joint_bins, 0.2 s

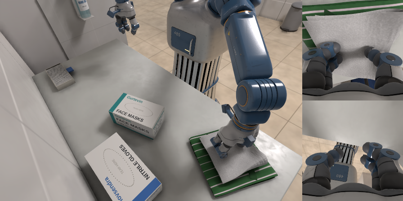R joints -31 41 -26 104 1 42 92, 469 -80 193, -1 7 -100, 14 -99 -7, 35, tips 0 -30 116, 15 28 118, -15 28 117. L joints 20 79 -66 37 -129 -66 105, 547 545 47, 3 5 -100, -90 43 -1, 45, tips 0 35 116, 15 -32 117, -16 -33 118. Torso joints 303. Camera 855 579 537, -38 -54 -75, -76 64 -8

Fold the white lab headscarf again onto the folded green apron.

128 128 128 128 128 128 128 80 128 128 128 128 128 128 128 128 128 133 129 130 121 128 125 118 109 128 128 128 128 127 129 128 128 128 128
